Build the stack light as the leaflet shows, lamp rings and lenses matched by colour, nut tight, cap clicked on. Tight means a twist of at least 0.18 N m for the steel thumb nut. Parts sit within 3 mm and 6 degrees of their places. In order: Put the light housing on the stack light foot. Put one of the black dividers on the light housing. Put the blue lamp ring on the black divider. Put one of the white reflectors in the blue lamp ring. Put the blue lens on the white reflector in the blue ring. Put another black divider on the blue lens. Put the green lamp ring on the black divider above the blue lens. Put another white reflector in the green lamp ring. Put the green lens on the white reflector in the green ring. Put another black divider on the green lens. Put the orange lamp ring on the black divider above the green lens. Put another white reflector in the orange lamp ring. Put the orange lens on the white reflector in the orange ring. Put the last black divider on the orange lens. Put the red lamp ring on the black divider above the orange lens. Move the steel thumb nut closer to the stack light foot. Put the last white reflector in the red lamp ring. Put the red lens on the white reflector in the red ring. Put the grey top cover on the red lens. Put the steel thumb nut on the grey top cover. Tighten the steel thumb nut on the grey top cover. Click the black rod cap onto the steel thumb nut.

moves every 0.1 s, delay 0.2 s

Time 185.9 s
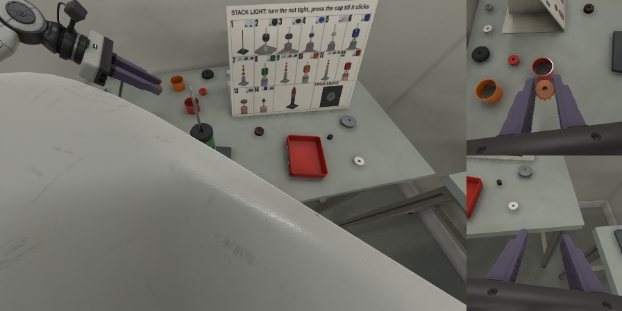C560 R614581275504570571600499495051e610527150 L448589361568571517522502403027e373545280 E535560

L515463478500513500500e502497513
L514462478500513500500
L514463478499514500500
L514463478499514499500
L513463478500513499500
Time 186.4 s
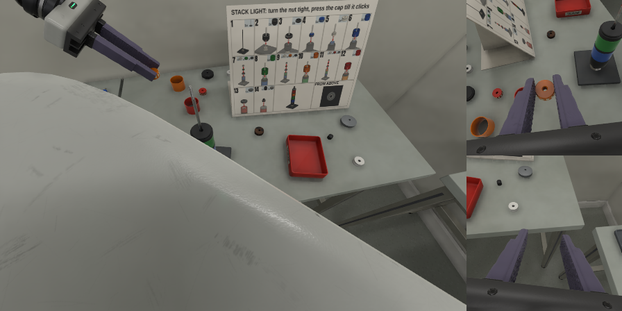C560 R614581275504570571600499495051e610527150 L457566347570571497494502400027e375542288 E535560

L513463478500513500500
L514463477499513500500
L517466476499513500500
L519470474500514499500
L524481471500513499500
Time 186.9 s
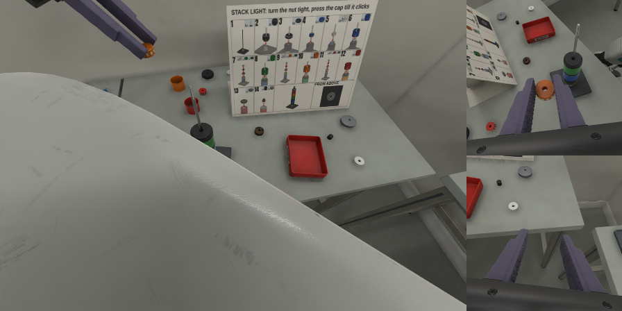C560 R614581275504570571600499495051e610527150 L463548336568571481472501404027e378538298 E535560

L528493469499511499500
L528503471499509499500
L527509475500507500500
L523510480500505500500
L519509484499503499500
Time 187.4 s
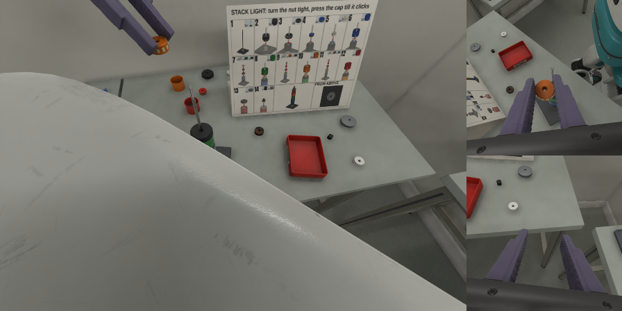C560 R614581275504570571600499495051e610527150 L478540318561571466450501413027e384533308 E535560

L513507488499502499500
L509505491500502500500
hold
L501501499
L500500500
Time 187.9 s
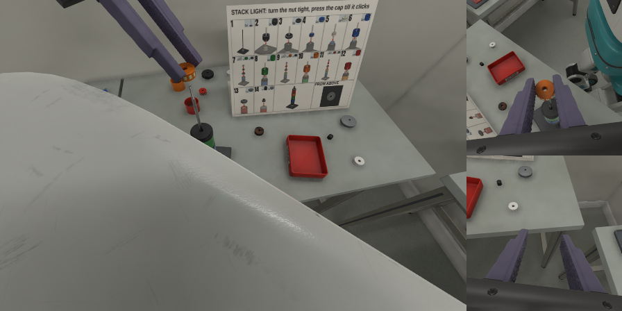C560 R614581275504570571600499495051e610527150 L486544311559571462445501416027e386532311 E535560

hold
hold
L500501500
L500502500
L499503500
L499503500
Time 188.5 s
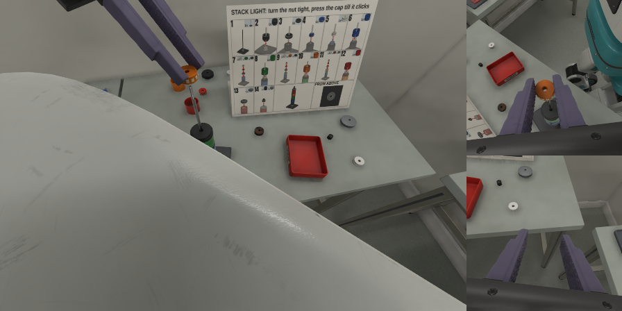C560 R614581275504570571600499495051e610527150 L486545311559571462445501416027e385532310 E535560

L500503500
L500503500
L500503500
L500504500
L500505500
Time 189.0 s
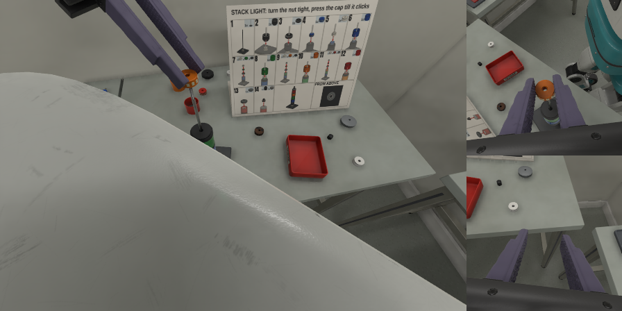C560 R614581275504570571600499495051e610527150 L486546311559571462445501416027e385532309 E535560

L499505500
L499505500
L500505500
L500507500
L500506500
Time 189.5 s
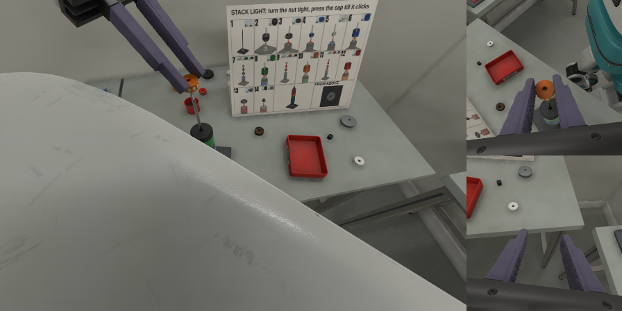C560 R614581275504570571600499495051e610527150 L486549311560571462445501416027e384533308 E535560

L500505500
L500505500
L500505500
L500505500
L500505500
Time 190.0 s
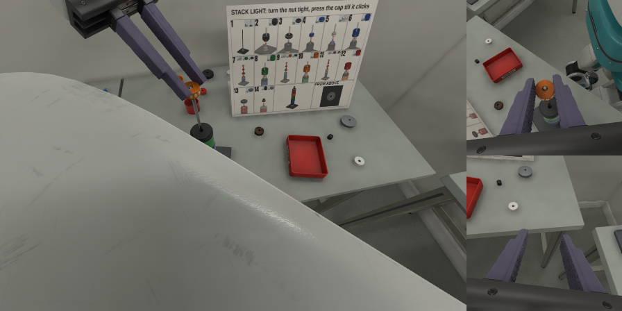C560 R614581275504570571600499495051e610527150 L486552311559571462445501416027e383533307 E535560

L500505501
L500504501
L500505500
L500505500
L500505501
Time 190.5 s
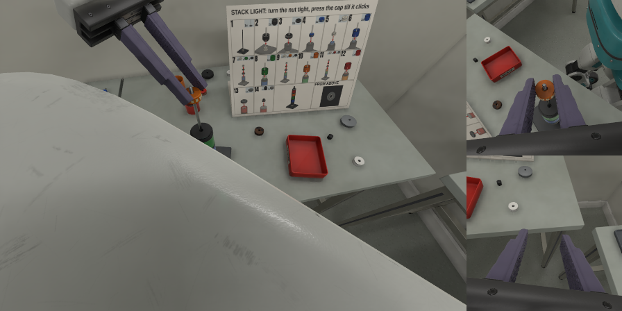C560 R614581275504570571600499495051e610527150 L486555311559571462445501416027e383534306 E535560

hold
hold
L499501501
hold
hold
L500503501
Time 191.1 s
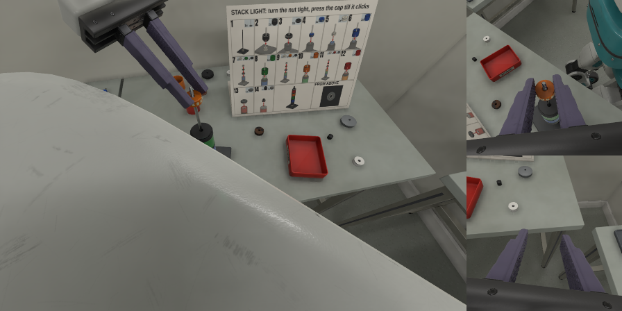C560 R614581275504570571600499495051e610527150 L486556311559571462445501416027e382534306 E535560

L500507501
L500510501
Re501500500 L499513501e498505496
L499515500
L500517500501500500500
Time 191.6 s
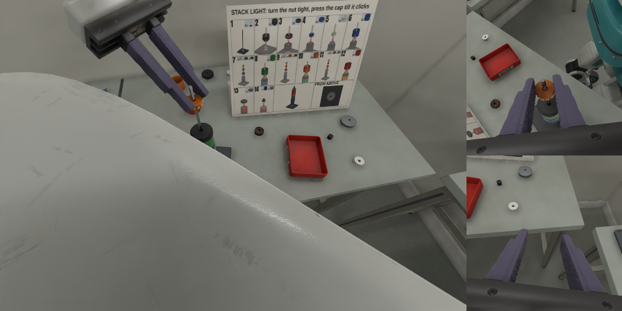C560 R614581275504570571600499495051e610528150 L486560311559571462445501416027e382535305 E535560

L500518501
L499517501
L499516501
L500515501
L500512501
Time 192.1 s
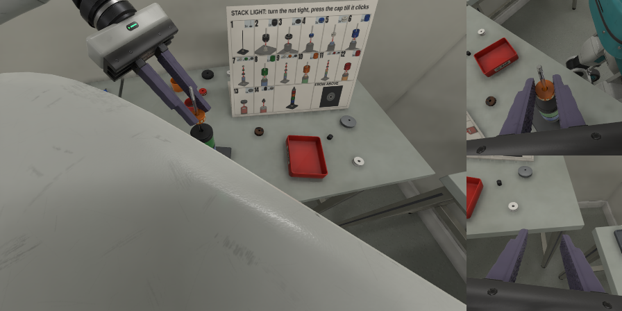C560 R614582275504570571600499495051e610528150 L486569311560570462445501417027e380536302 E535560

L499510500
L500508500
L500505500
hold
L500501500
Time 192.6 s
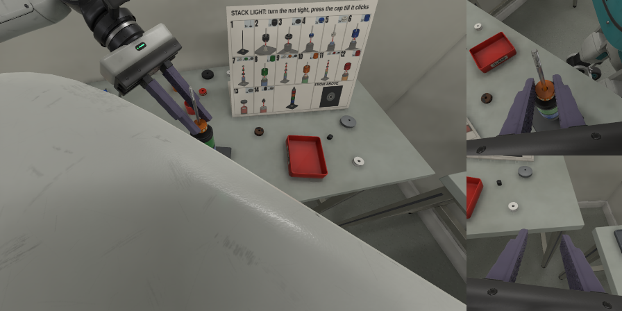C560 R614582275504570571600499495051e610528150 L486575311560571462445501416027e380536301 E535560

hold
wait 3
L500501501
L500502501
L500502501
L500502500
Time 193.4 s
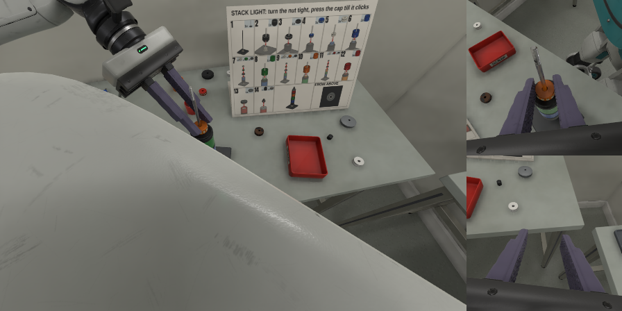C560 R614582275504570571600499495051e610528150 L486576311559571462445501417027e380536301 E535560

L499502500
L499502500
L500502500
L500502501
L500502501
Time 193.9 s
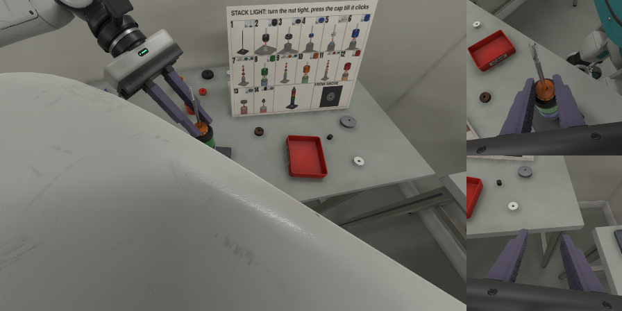C560 R614582275504570571600499495051e610528150 L486577311560571462445501416027e380536301 E535560

L500503500
L500500500
hold
hold
hold
hold
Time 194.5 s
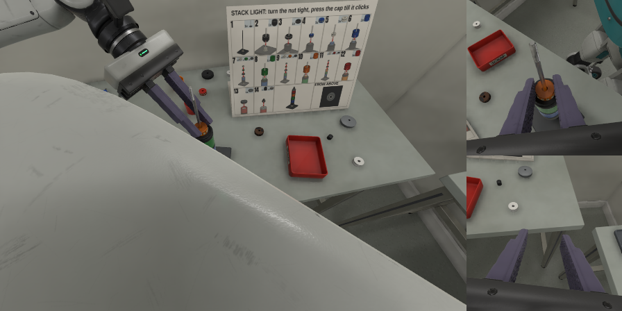C560 R614582275504570571600499495051e610528150 L486577311559571462445501416027e380536301 E535560

hold
L500500500500500500521
hold
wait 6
L493500504
L486499509
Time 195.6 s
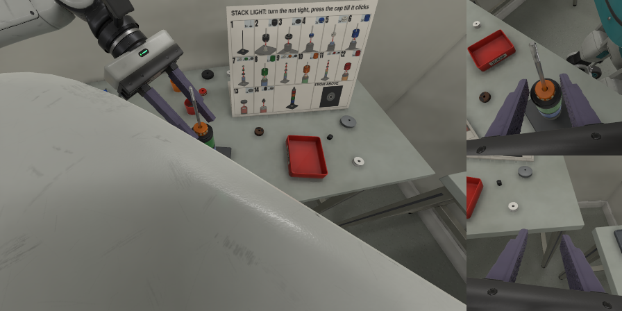C560 R614582275504570571600499495051e610528150 L486577311559571462445501416048e380536301 E535560

L479499514
L474499519500498500500
L474499526500494500500
L477500532500489500500
L482502533500486500500
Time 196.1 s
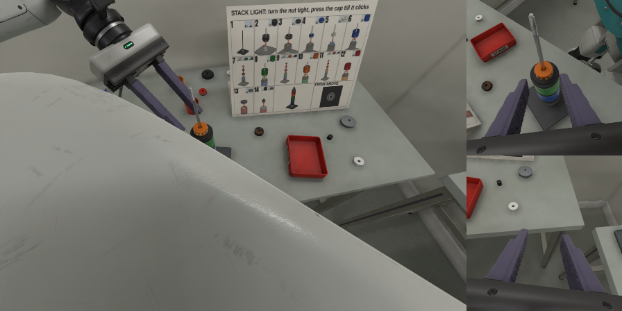C560 R614582275504570571600499495051e610528150 L476576318561571464447502415048e377537294 E535560

L486503531500485501500e497504491
L487503531500484501500
L487502531500484500500
L486502530500484500500
L487502531501484500500
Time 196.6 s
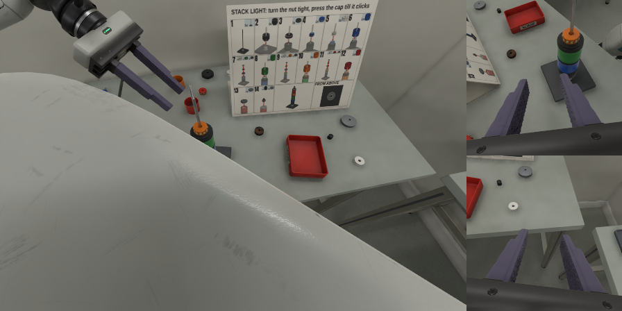C560 R614581275504570571600499495051e610528150 L468577334568571479470501405048e375538290 E535560

L488503532501484500500
L490504532500484500500
L493505533500485500500
L496506535500485501500
L502509537500484501500
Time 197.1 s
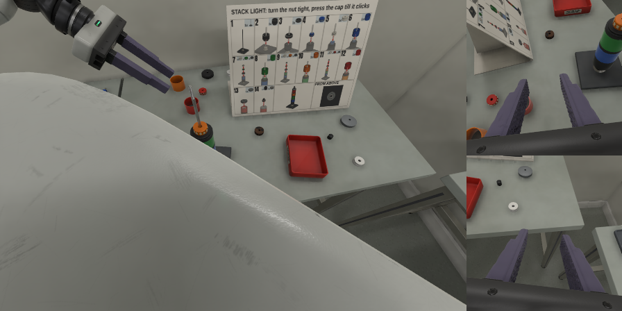C560 R614581275504570571600499495051e610528150 L460578354571570503503501400048e375537288 E535560

L508512539501484500500e505499514
L513515539501485500500e507499519
L517516538500486500500
L519517538500487500500
L521517538501487500500
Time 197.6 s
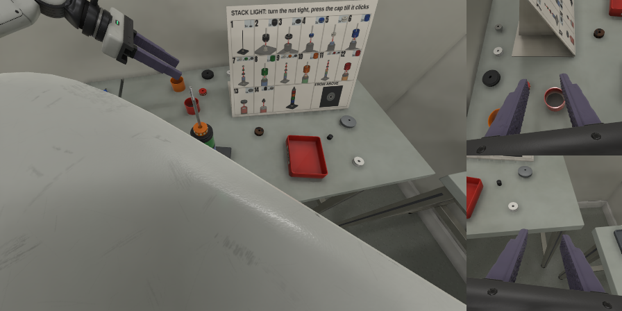C560 R614582275504570571600499495051e610528150 L464585375567571522531501405048e378536298 E535560

L520517537501487500500
L520517536501488500500
L522517535500489500500
L524518534500491500500
L526520531501494501500
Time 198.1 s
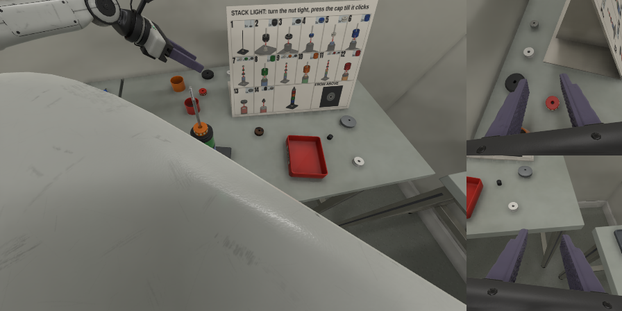C560 R614582275504570571600499495051e610528150 L475595396560571537552501415048e389534315 E535560

L528521527501496501500
L528520524500497500500e530501526
L526518521
L522515517
L519514513
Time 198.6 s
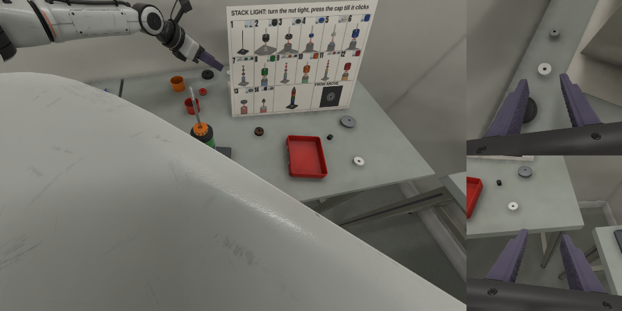C560 R614582275504570571600499495051e610528150 L490606411556571543560501420048e405536330 E535560

L515509510
L510507507
L504503504
L501501501
hold
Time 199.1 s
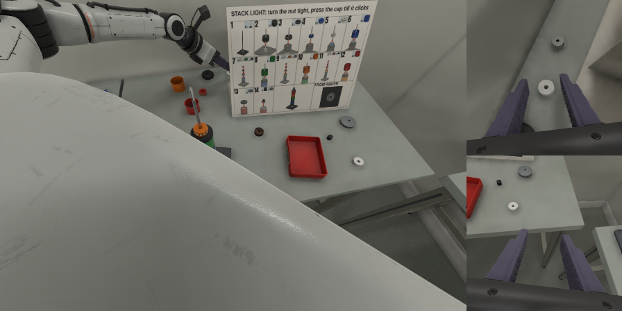C560 R614582275504570571600499495051e610528150 L498612417556571543560501420048e413538334 E535560

hold
L501502501
L502504502
L502507502
L502509502
L503510501
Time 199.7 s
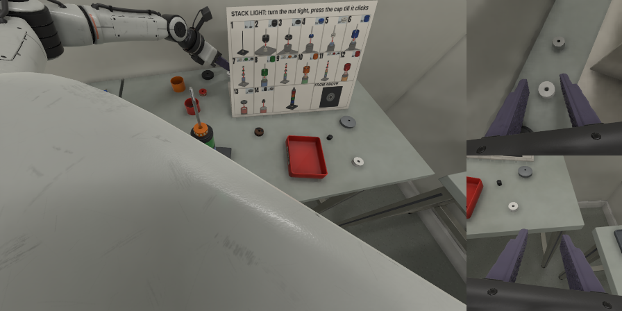C560 R614582275504570571600499495051e610528150 L499613418556571543560501420048e414539335 E535560

L503510502
L503508503
L503506501
L502505501
L501503501
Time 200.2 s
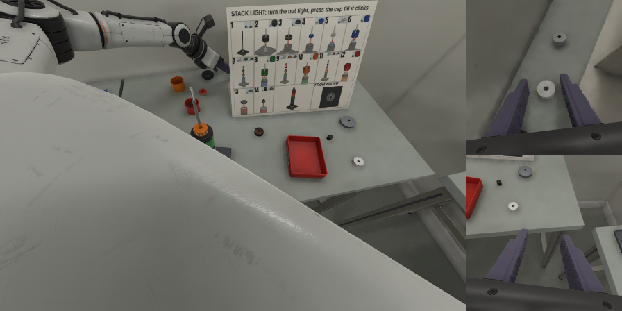C560 R614582275504570571600499495051e610528150 L500618419556571543560501420048e417542336 E535560

hold
hold
L500500500500500500496
hold
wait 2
L500501500500500500496
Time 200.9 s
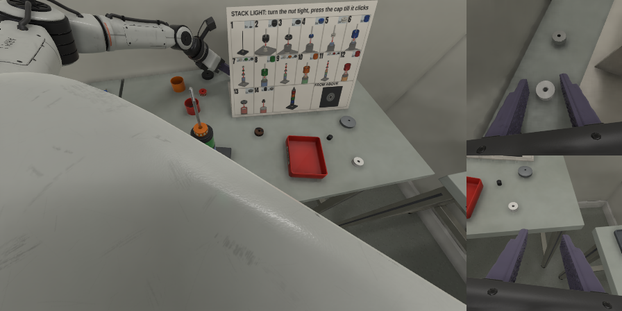C560 R614582275504570571600499495051e610528150 L501619419556571543560501420044e418542336 E535560

hold
L500500500500500500496
hold
L500500500500500500496
hold
